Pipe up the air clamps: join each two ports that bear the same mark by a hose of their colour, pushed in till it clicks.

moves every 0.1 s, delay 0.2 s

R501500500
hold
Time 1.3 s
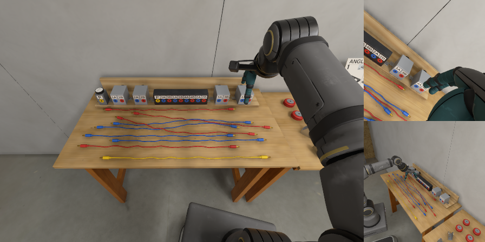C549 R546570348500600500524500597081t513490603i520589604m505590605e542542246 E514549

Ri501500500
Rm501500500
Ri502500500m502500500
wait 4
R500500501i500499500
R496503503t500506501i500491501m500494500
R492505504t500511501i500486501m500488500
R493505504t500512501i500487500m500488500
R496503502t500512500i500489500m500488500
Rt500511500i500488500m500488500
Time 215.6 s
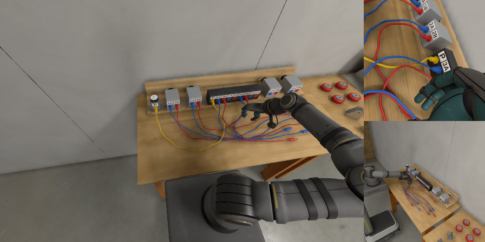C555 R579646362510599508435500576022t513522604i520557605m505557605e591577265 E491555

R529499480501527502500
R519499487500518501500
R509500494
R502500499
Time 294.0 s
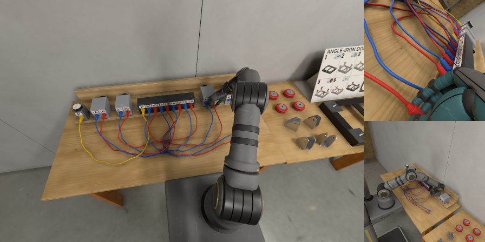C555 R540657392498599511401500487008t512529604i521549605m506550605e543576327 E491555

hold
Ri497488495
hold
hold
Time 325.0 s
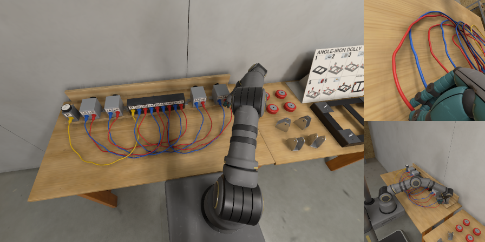C555 R560657394502596529416517448001t515534604i522548607m506547606e546583331 E491555

R498502512
hold
hold
Rt491506498i497487496m499491496
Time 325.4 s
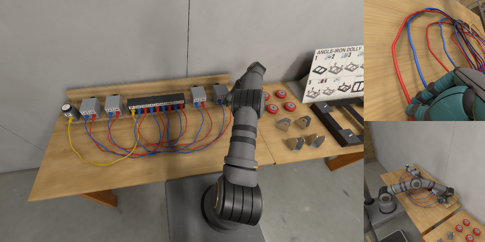C555 R560657396502596529416517448000t523536603i522550608m506547607e547585331 E491555

Rt491507498
Rt494507498
R500501502t493503499i496491497m499495497
R501500498500500500500t492494500i498498498m499502498
R501500497t491489501i499505498m500507498
R501500498t490489501m500508499
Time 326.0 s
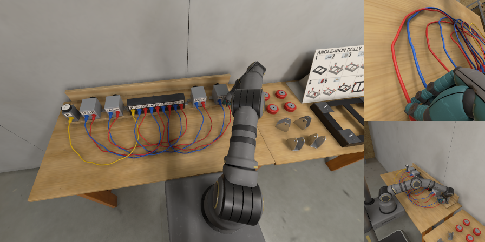C555 R560657395502596529416517449001t523535603i521550607m506547606e546584331 E491555

R501501496t490490501i499505498
R501502492501500500500t495495500i498502499
R501501492t499499500i499501500e501488495
Ri500500501m500500501
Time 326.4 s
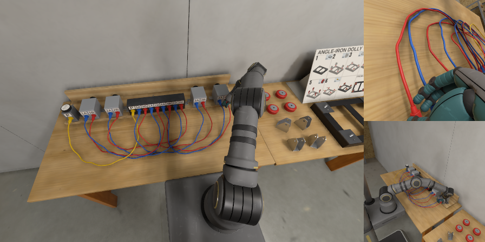C555 R560657393502596529416517449019t512523604i520555605m506555605e546582329 E491555

hold
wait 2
R501501499t500502500i500497500m500496500
R502502498t500505500i500494500m500494500
Ri500494500m500494500
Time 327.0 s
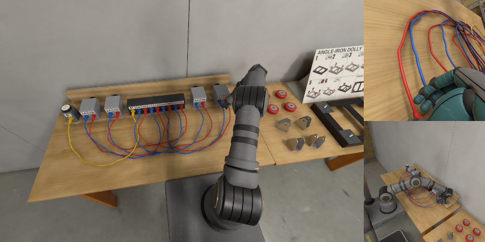C555 R560657392502595530416518449018t512524604i520555606m506554606e546580329 E491555

Rt500504500i500494499m500494499
R501500500t500504500i500493499m500494499
Rt500504500m500494500
Rt500499500i499494500m500495500
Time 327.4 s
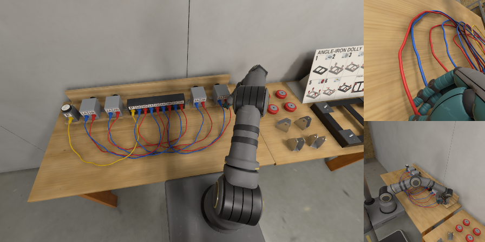C555 R561658391502595530416518449006t512529604i521549606m506547605e547580329 E491555

Ri499493499m499500500
R501500501i499492498
R501500502t501509498i498493498m499495498
R500500503t503524491i495488495m499487494
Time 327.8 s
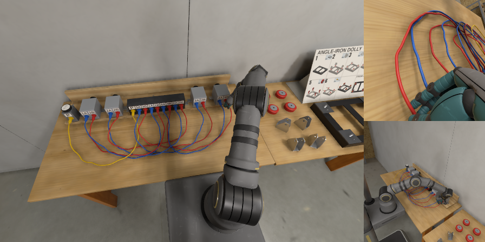C555 R561658391502596530416518449004t512528605i521545606m506544606e547580329 E491555

R500500505t505535481i493481490m498482489
R498500507t505535480i494479489m498481488
R498500510t506535479m499480487
R497500512t506535478i494480489
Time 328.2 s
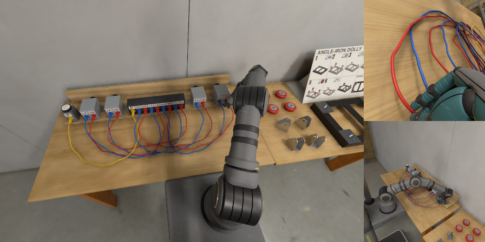C555 R561658392502596529416518449000t512531604i519544606m504543606e547581329 E491555

R497500515t505532482i494481491m497481488
R497500517m497480488
R497501517t503529484i493481491m497480488
R496502516t501522489i493482492m496480489
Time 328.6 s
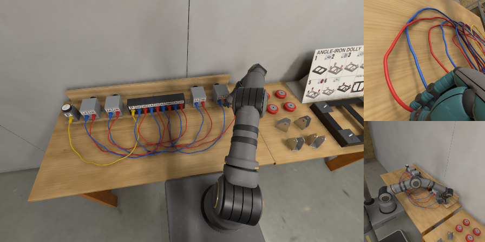C555 R560658393502596528416517448000t514534603i521544606m506545607e547583331 E491555

Rt500517492i494484493m496481490
Rt499511495i494486494m497483492
Rt499506498i497488496m496485494
Rt499500500i500490497m498487495
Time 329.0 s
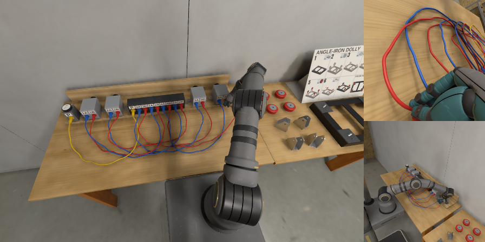C554 R560657395502596528416517448000t514539602i519546607m508548608e547585332 E491555

R497503513502501500500
R497503511
Rt495499500
R499502504501500500500t495497501i496491497m500489495
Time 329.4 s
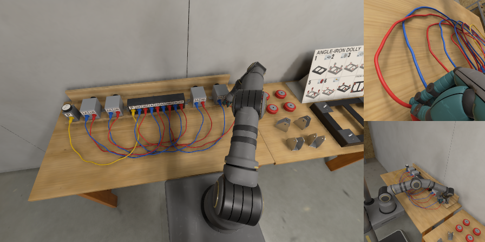C554 R560657396502596528416517449000t518540602i524548607m505549609e548585332 E491555

R502501496500499500500t495491502i497498499m500497496
R503501495499499500500t495486502i496505498m501504496
R503501496500499500500t496486502i498510499m501506497
R500500497503500500500i497507497m501506499
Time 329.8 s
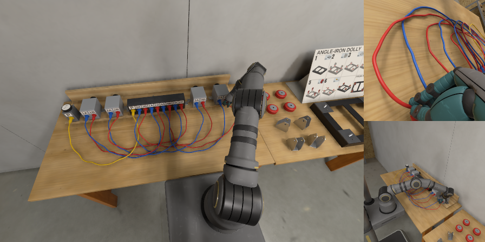C555 R560657393502596528416517448000t516535603i523548607m505549607e547583330 E491555

R498500496508501501500t499496500m500503500
R497500495508501501500t500499500i499500499
Ri500499500
hold
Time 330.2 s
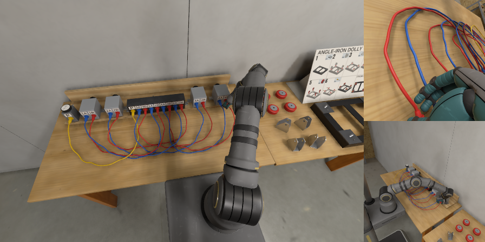C555 R560657392502595532416519449019t513524604i520556605m506555605e546578328 E491555

Ri500499501
hold
R500500500t500501500m500499500
R500501500500499500500t500505500i500495500m500495500
R501502501i500494500
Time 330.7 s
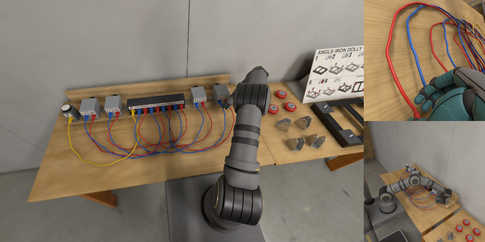C555 R560657391501594535416520450018t513524604i520555606m506555605e546577327 E491555

R501502501t500504500i500494500m500495500
Rt500504500i500494500m500495500
Rt500504500i500494500m500495500
Rt500504500i500493499m500495500
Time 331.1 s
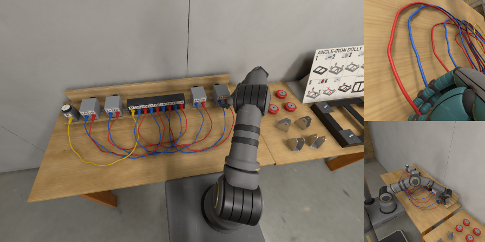C555 R560658392501594535416520449007t513529604i520549606m506548605e546578328 E491555

Rt499500500i500492499
Ri500492498m500500499
Rt500507498i499495498m499496498
Rt502524490i496489495m499489494
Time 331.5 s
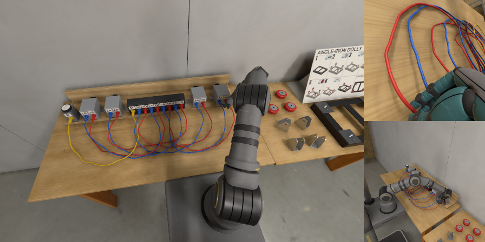C555 R560658391501594535416520449003t513529605i521543606m506545606e546578328 E491555

R500500503t505537479i493483491m498483490
R500500504t506543473i492480489m497481488
R499500506
R499500509t506541473
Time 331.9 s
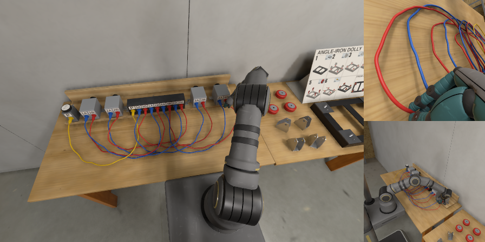C555 R560658392501594535416520449000t513531605i521541605m506543604e546578328 E491555

R498500513t506541472i492479488m497480487
R498500516
R497500518501501500500m497478486
R497501517t505539473
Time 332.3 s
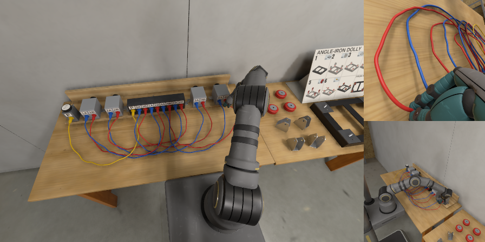C555 R560658394501594534416519449000t514535604i521541605m506546606e546580330 E491555

R497501516t504538474
Rm497476485
Rt504537475m497476485
Rt504538474
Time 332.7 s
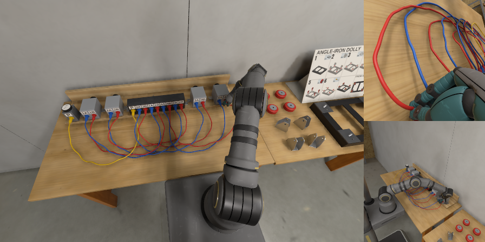C554 R560657396501594533416519449000t516536604i521543606m506547606e547582331 E491555

hold
Rt504537475
R499501505501500500500t502529483i494484492m497482489
R499500498500500500500t499506496i498501498m499499496
R499500495t497484501i499515500m500513499
R497500495t497479501i499518499m500516500
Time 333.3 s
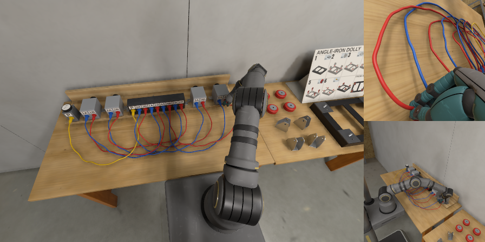C555 R560657395501594534416519449000t515536604i521546606m506547606e547581330 E491555

R497497496t497477500i498518498m499516500
R498495497t499489500i499508499m499508500
R499490498t500497500i500502500m499507500
R500484497
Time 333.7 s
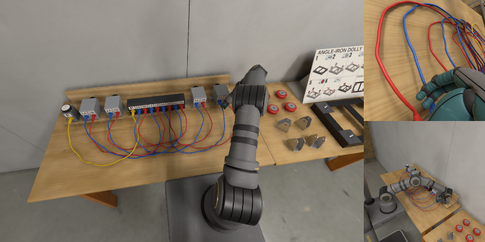C555 R559657393501594533416519449037t512514604i519565605m505562604e546579328 E491555

R503477492m500501500
R506471485t500501500i500499500m500498500
R510467473
R514464461
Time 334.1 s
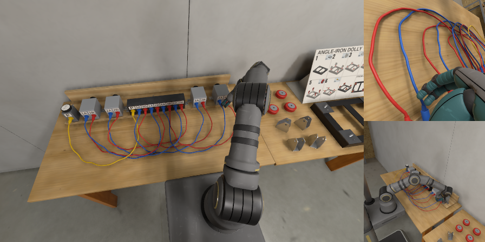C555 R560650390501594533416519449037t512515604i520564605m505565605e545574326 E491555

R518463453
R519464450
R517470456
R514476464
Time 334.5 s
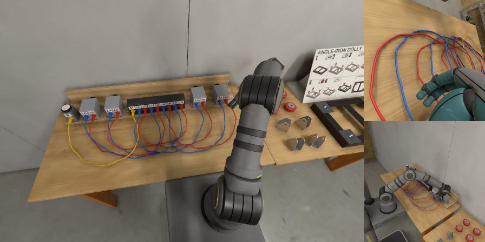C555 R565637376501594534416519449036t512515604i520563605m505563605e544560316 E491555

R509486478
R505493489
hold
hold
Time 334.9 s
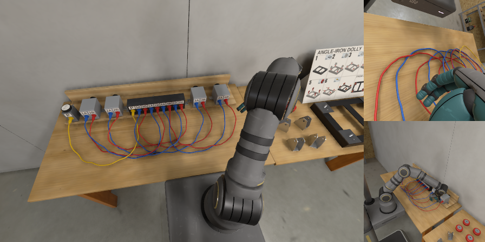C555 R569631366501594534416519449036t512515604i520563605m505563605e543554309 E491555

hold
hold
hold
hold
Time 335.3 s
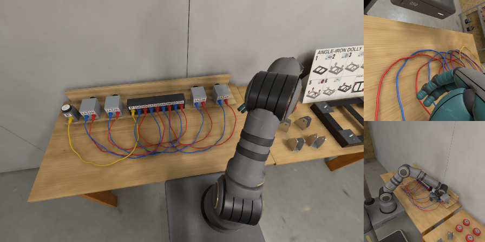C555 R569631366501594533416519449036t512515604i520563605m505563605e543554309 E491555

hold
hold
hold
hold
